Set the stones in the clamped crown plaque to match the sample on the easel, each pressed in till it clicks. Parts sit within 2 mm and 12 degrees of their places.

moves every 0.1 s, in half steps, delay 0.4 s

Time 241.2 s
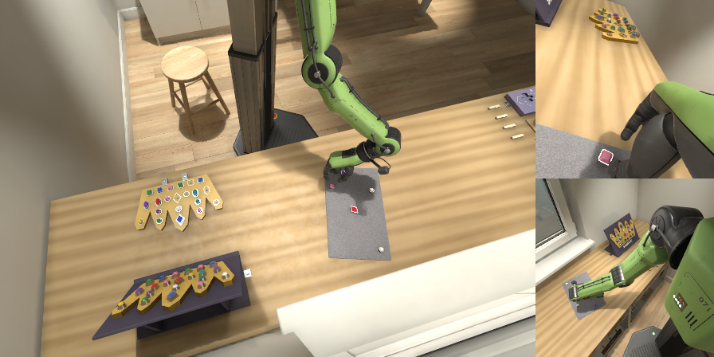C565 R555709345494598480402499521016t515525624i515568625m507544574r490540566e533627388

R498526480503498498500
R497530482503500498500
R500524493503500498500t500502500i500498500
R500518500t500503500i500497500
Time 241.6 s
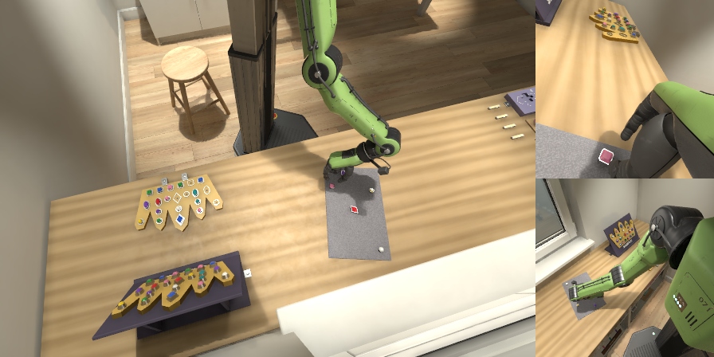C565 R555711345495598481402499520016t515525624i515568625m507544574r490540566e534627387

R501512502502500499500t500501500i500499500
Rt500503500i500497500
R501502502t500499500i500501500
Rt500503499i500496499
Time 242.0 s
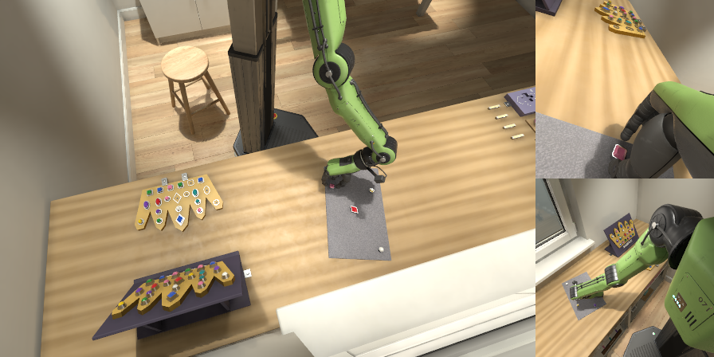C565 R554716342497598483402500520014t515527624i515567625m507544574r490540566e540624385

Rt500506499i501493498m500500497r500500497
hold
Rm500500497r500500497
R501500502500500500500m500500497r500500497
Rt500503499i500497500m500500497
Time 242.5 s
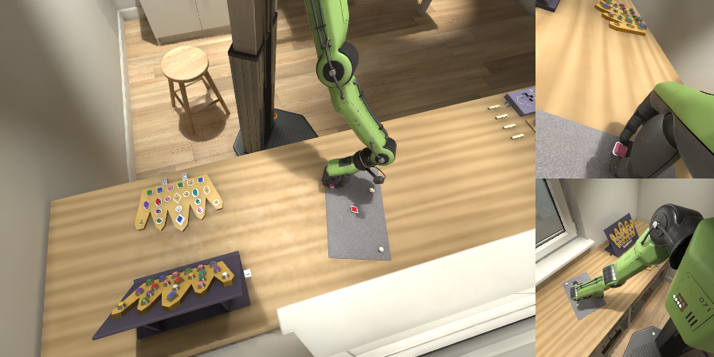C565 R554717343497599483402500520010t516529624i516565625m507544574r490540566e542623385

Rm500500497r500500497
Rm500500497
Rt499501500i500499500r500501499
Rm499500500
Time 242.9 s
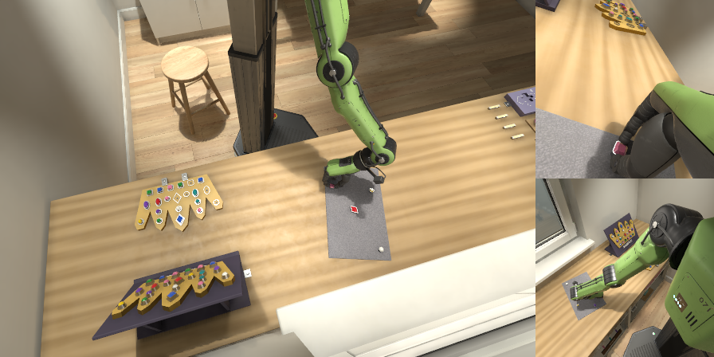C565 R555717343497599483402501520006t516532623i516561624m507544569r490540561e542623385

R500496500r500501501
R500488500498500501500t500502500i500498500m500500502
R495476496497498502500
R481466491496494505500i500497499
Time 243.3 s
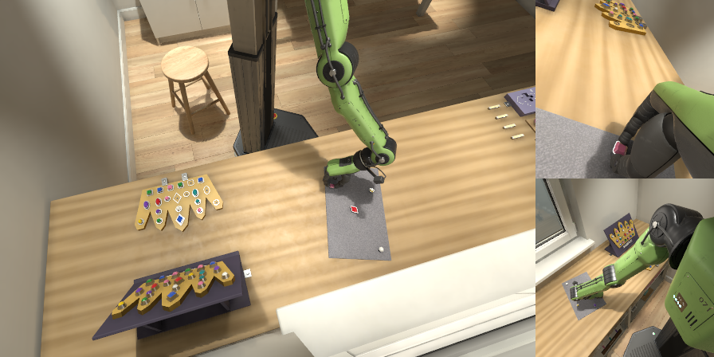C565 R555717343497599483402501520006t516532623i516561625m507544566r490541559e542623385

R457462484496488508500t500503500
R428468478494484509500i500497499
R408480478495480511500t500504499i500497499
R397490483495480511500t501505498i501496499m500500499
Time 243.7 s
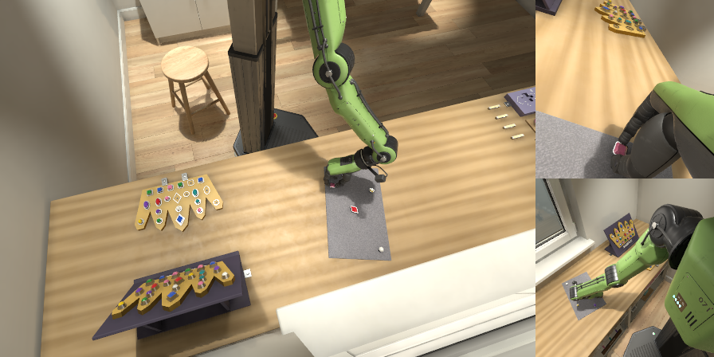C565 R553712342495598482402499518006t515532624i516561625m507544568r490542560e535626386

R393496489494480509500t501503499i501497500
R391500493494482509500
R390500495496482508500m500500501
R393500499495482506500i500496499
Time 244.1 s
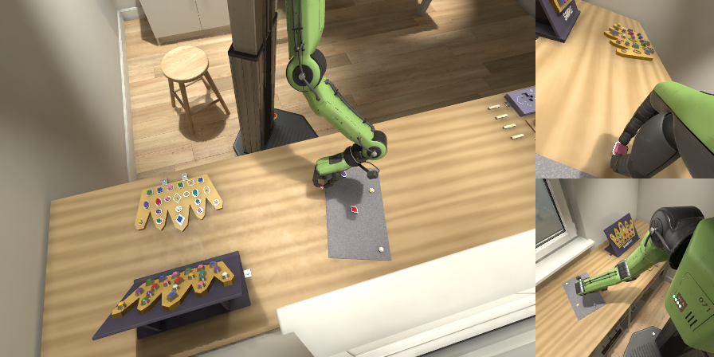C565 R535708338491597477400492505005t515532624i516561625m507544568r490542560e515628385

R394498500496482505500
R394498500497482507500
R392500504499482506500
R393500506500484503500
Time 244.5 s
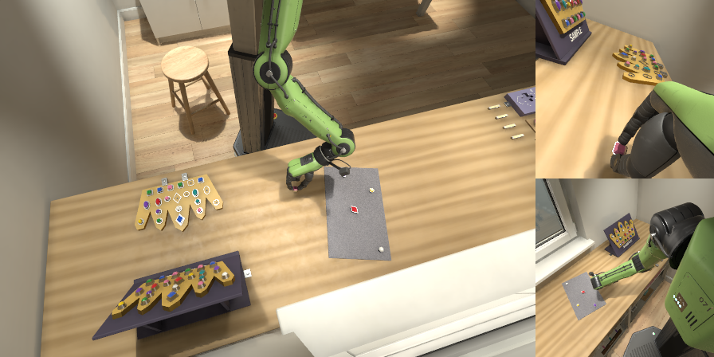C565 R512708336489596472401487492006t516532624i516561625m507544568r490542560e493625386

R395498512500484503500
R395494515502486503500
R396492516504486502500
R396492516504486499500
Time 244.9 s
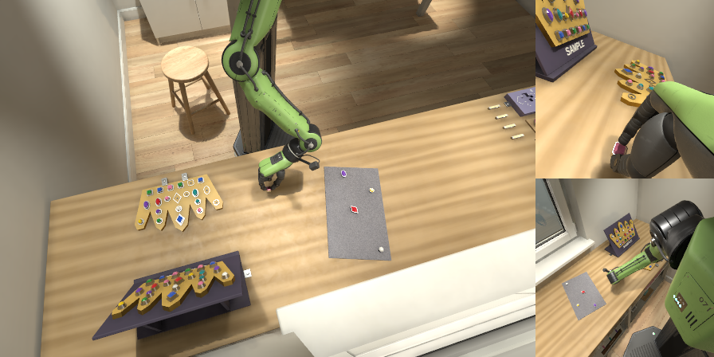C565 R493708337490595470403483481006t516532624i516561625m507544568r490542560e475617387

R396492516506488498500
R393494516507490500500
R394498517509492499500
R397502518509494496500
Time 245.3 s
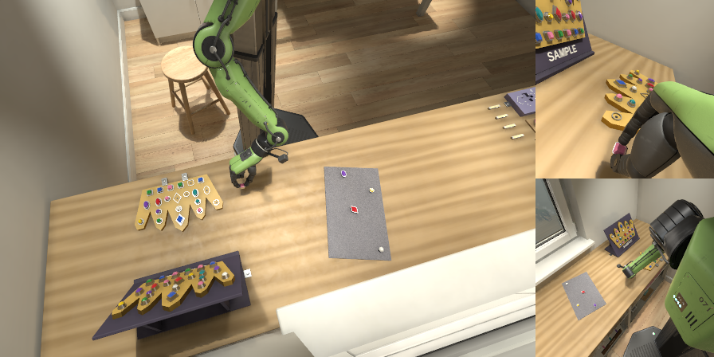C565 R468706340492595471407483469006t516532624i516561625m507544568r490542560e461606388

R401506520510496493500
R408510522509500491500
R425510522506502491500
R444508518505504489500t500505499i501495498
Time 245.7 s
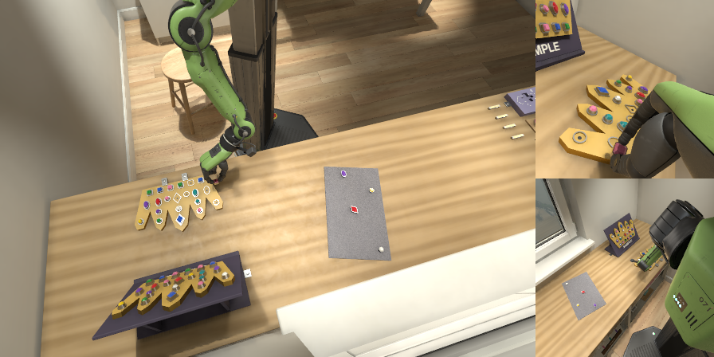C565 R448706343495597476408486463006t516532624i516561625m507544568r490542560e452597389

R467504512501504492500t500504500i500496499m500500499
R486500505
Rt500504499
R501500502m500500501
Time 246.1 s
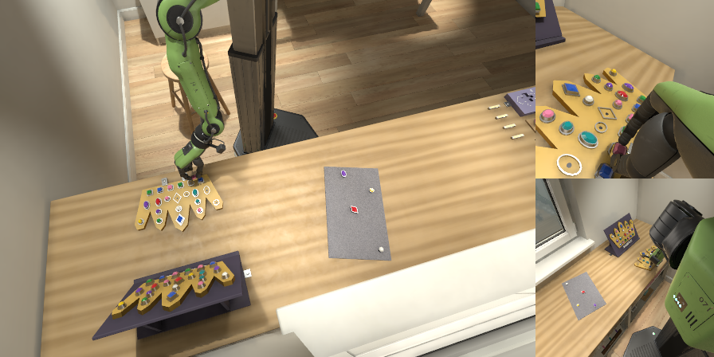C565 R431708348502598481408494462006t516532624i516560625m507544568r490542560e449594393

hold
R501506494499502498500
R505514484495506496500
R506520481492508496500
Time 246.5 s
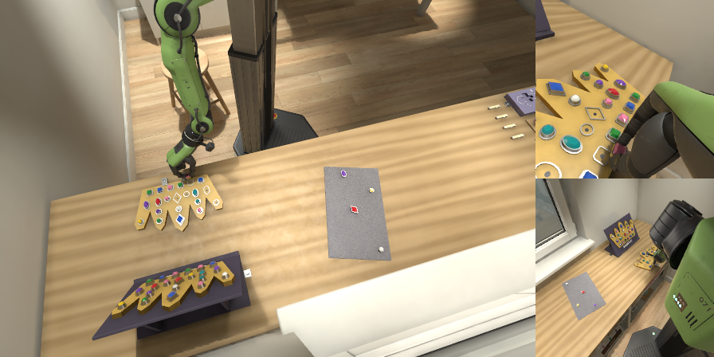C565 R428708349504598481407497463005t515532624i516560625m507544567r490542560e449594393

R505522489495508496500
R500518497
R501514502499504498500
R500510500499504498500
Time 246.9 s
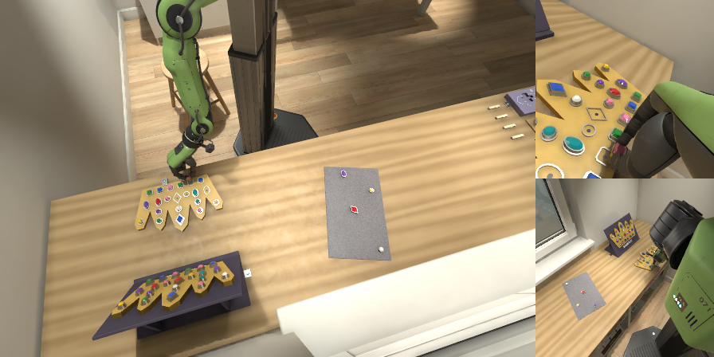C565 R428710347505598479406498466005t515532624i516560625m507544568r490542560e451598393

R500508500499504498500
R500508500
R501508502
hold
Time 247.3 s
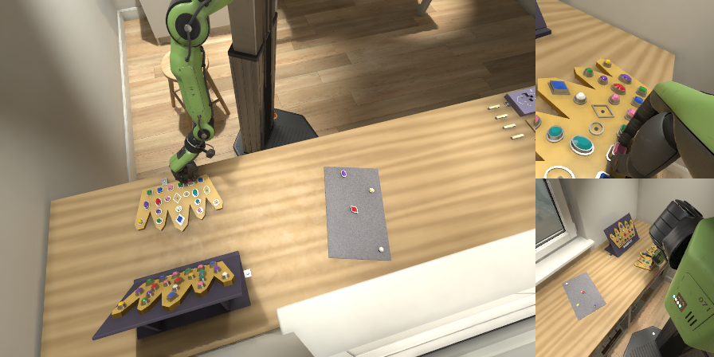C565 R429714346506597477405499469005t515532624i516560625m507544568r490542560e453601394

R500504500
hold
Ri501495498m500500499
Rt499505499i501494498
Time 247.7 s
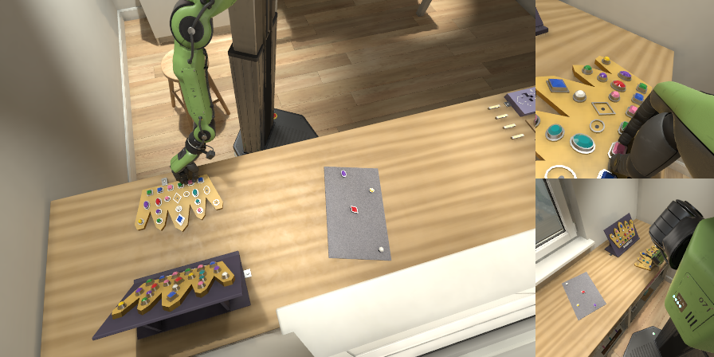C565 R429715346506597476404499471005t516532624i516560625m507544568r490542560e454603394

R500498500501498502500t499502499i500497499
R502486499502494503500t499500500i500500501m500500501
R509472496503490508500t500498500i500502500
R524460495502486513500t501497500i500502500
R551462495503486518500t500498500i499504500m500500502r500499502
R580470494503488518500t499499500r500499504
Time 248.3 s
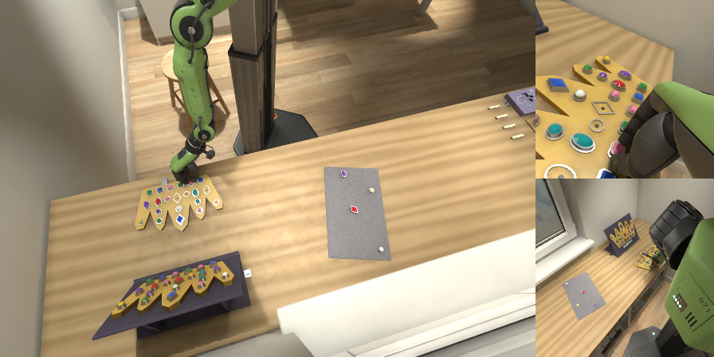C565 R429714346506597477405498469006t515532624i515561625m507544568r490542560e453601394

R598482496501490514500t499496500i499505500m499500502r500499505
R606492500500494510500i500504500m499500502
R607500501500498507500m500500502
R607504504501500504500m500500502r500500501
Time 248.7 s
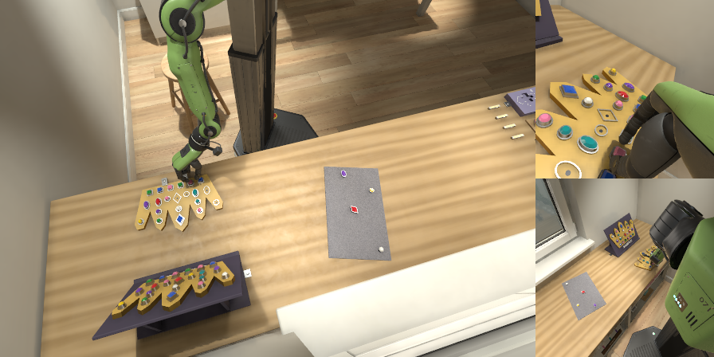C565 R436707345498598479409490461009t516530624i515564626m507544569r490541561e451595390

R607506504502502503500m500500502
R607510504502504503500
R607510501504504502500m500500501
R606506503506504501500m500500501
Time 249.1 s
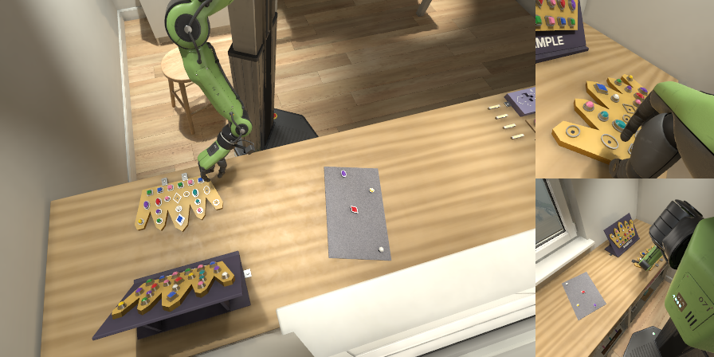C565 R457706345492598480411484458015t515526624i515568626m506544572r490540565e456602389

R605504505506506501500
R605502505508506501500
R606500507508506501500
R606500507510506500500
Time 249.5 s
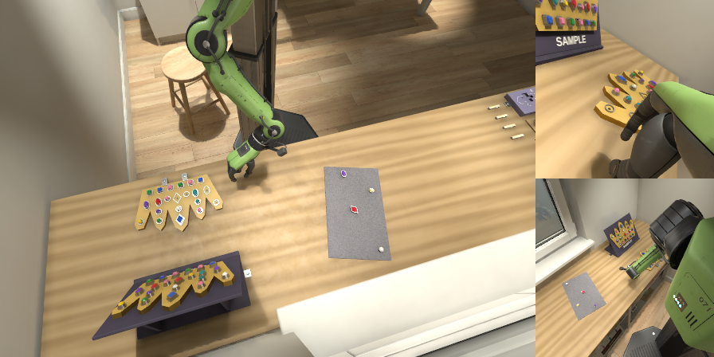C565 R480707345489598482410483459015t515526624i515568626m506544574r490540566e466612390

R606498507509508499500
R607496504510508497500
R606496507512508499500
R606492510513508498500
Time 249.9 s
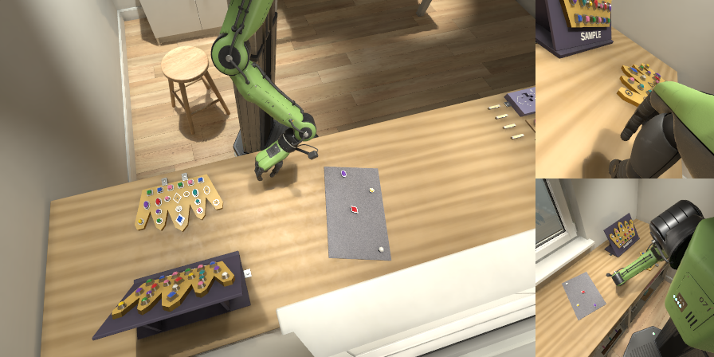C565 R502707347488599488409484463015t515526624i515568626m506544574r490540566e481622390

R605490513513508498500
R604488511513508498500
R604486511513508498500
R601484511513508498500
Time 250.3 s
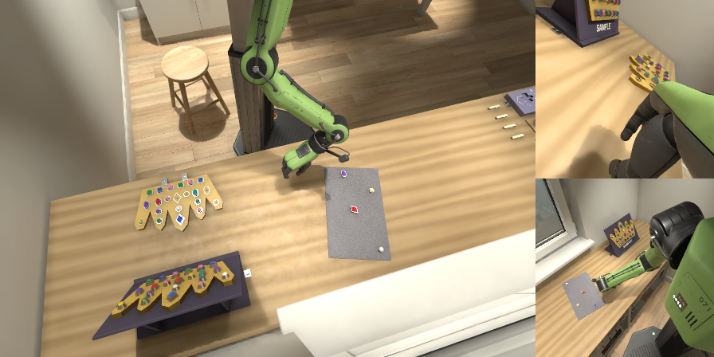C565 R525707349489599497406488467015t515526624i515568626m506544574r490540566e500628390

R596482510513506498500
R587480511512506496500
R573482512510504497500
R553486509506504498500
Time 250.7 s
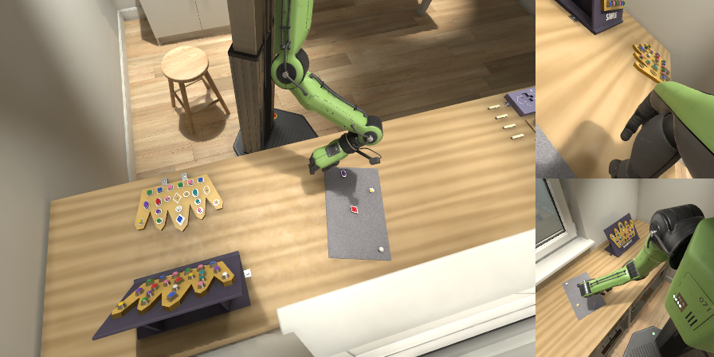C565 R547704351491599508404493472015t515526624i515568626m506544574r490540566e520630389

R534490505503502498500
hold
hold
hold
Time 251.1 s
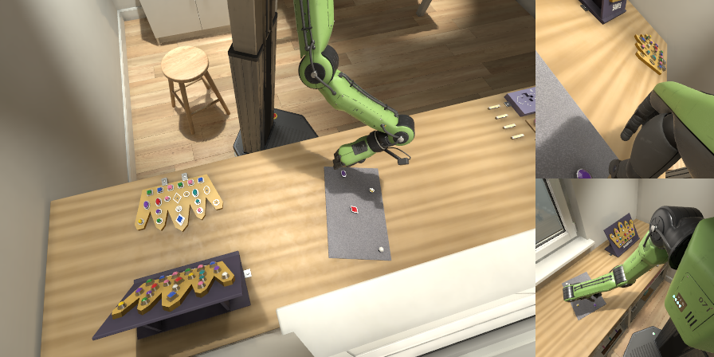C565 R565700354493598517403497476015t515526624i515568626m506544574r490540566e535627388

hold
R500502500
R500512500e502510499
R500526500e502526499
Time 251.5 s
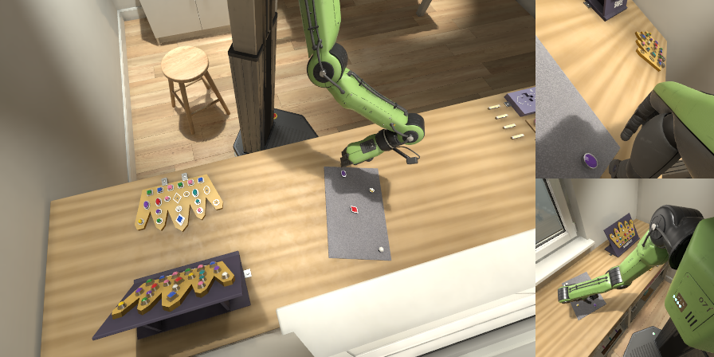C565 R567699354494598517403498476015t515526624i515568626m506544574r490540566e536627388

R501540502e503538500
R501542502e503542500
R502536499e500540500
R500520500e499526498
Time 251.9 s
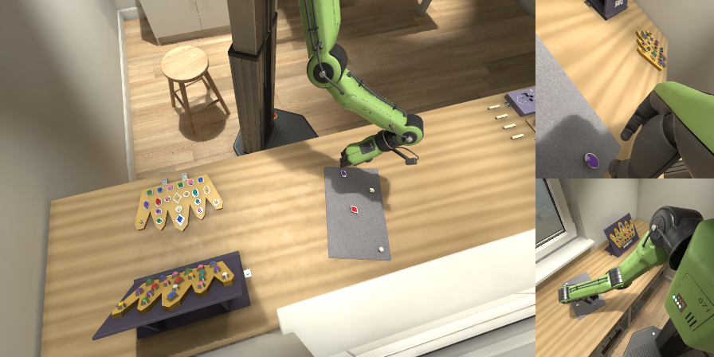C565 R567703354494598517403498476015t515526624i515568626m506544574r490540566e536629388

hold
hold
hold
R500500500
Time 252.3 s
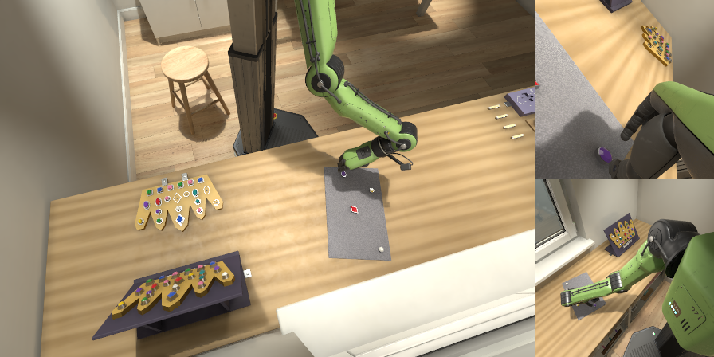C565 R567709354493598518403498476015t515526624i515568626m506544574r490540566e536637388

hold
R500510500501500502500
R497526500503500500500
R499532498
R500528500502500499500i500498500
